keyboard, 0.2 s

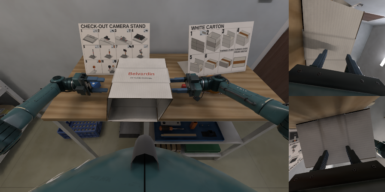R 132 391 420, -100 6 1, 0 4 -100, 56. L -195 392 422, 100 3 -2, 3 -100 -5, 60. Base. Head 0 48. Camera 1353, 0 74 67, 100 0 0

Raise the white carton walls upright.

R> a2 f3 w1 k1 j2 L> d6 f3 w2 k2 l1
